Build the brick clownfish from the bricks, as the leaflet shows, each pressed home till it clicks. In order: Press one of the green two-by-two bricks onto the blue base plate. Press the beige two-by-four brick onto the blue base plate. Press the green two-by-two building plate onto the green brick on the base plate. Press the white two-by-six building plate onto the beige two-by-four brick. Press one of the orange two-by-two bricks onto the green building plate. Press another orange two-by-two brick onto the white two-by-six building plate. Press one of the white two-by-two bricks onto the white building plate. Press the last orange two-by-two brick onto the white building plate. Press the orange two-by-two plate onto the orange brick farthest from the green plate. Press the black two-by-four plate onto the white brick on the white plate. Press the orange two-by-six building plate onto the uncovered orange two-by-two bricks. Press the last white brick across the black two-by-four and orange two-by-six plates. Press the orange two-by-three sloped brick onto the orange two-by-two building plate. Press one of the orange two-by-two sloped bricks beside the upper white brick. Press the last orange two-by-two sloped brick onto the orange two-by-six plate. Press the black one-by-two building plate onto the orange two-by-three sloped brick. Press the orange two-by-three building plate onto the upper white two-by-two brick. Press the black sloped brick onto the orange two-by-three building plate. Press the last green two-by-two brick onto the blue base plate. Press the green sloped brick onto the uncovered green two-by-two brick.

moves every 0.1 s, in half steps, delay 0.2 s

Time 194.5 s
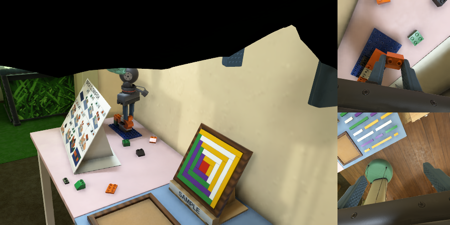C522 R528516313499600500536500407110e478513209 L462639572501600500441501420030e358513557

L460510577503526499500e507514499
L471528555503516499500
L484538530500510500500
L494536510
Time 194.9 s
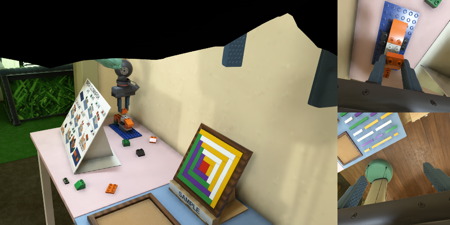C522 R528516313499600500536500407110e478513209 L453640592501600500423501437030e353514557

L499524502
L499512497
hold
hold
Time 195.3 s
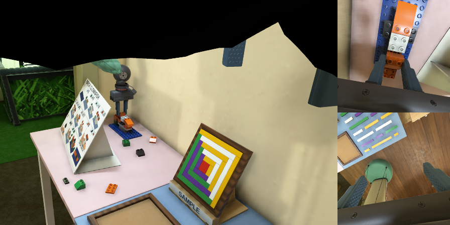C522 R529516313499600500536500407110e478513209 L451648597501600500420501440030e356518556

L499494497
hold
hold
L500496496
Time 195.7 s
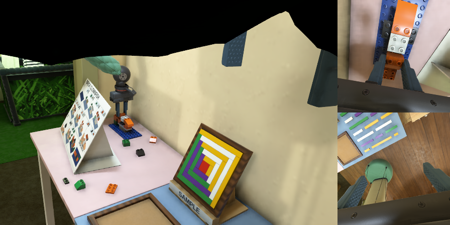C522 R528516313499600500536500407110e478513209 L450648597501600500420501440030e356518556

L500494494
L500494494
hold
hold
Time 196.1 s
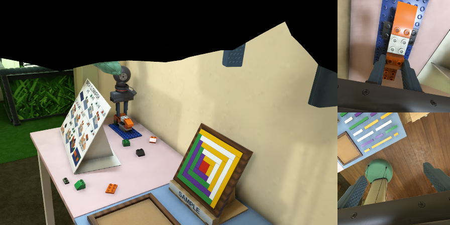C522 R529516313499600500536500407110e478513209 L451648596501600500420501440030e356518556

L499498497
L501500496
L501504496
L501504496
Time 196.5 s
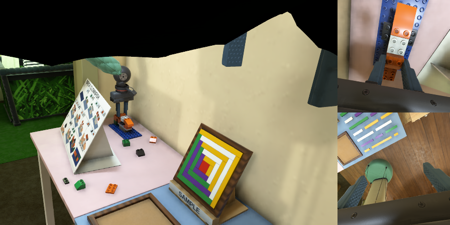C522 R528516313499600500536500407110e478513209 L451648596501600500420501440030e356518556

L499502497
hold
hold
hold
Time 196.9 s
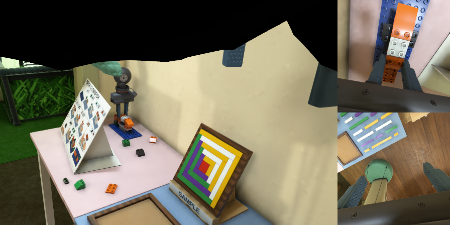C522 R528516313499600500536500407110e478513209 L451650596501600500420501440030e357519556

hold
hold
L496496499
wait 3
L499498497
L499502497
L496506499
L496510499
